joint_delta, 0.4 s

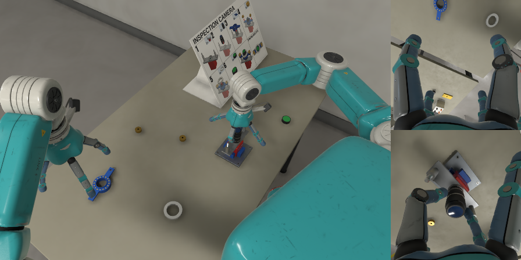R joints 75 46 -61 111 86 -96 -31, 413 -144 107, 1 1 -100, -34 94 0, 40, tips 0 -27 123, 94 0 110, 0 26 123, -96 0 108. L joints 96 74 -57 92 -71 115 -44, 441 336 342, 0 0 -100, 0 -100 0, 126, tips 0 73 123, 73 0 123, 0 -73 123, -73 0 123. Torso joints 409. Camera 17 344 897, 49 -39 -78, -62 -78 0

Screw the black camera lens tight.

R500500500500500500500486t500508500i503500498m500492500r500500500
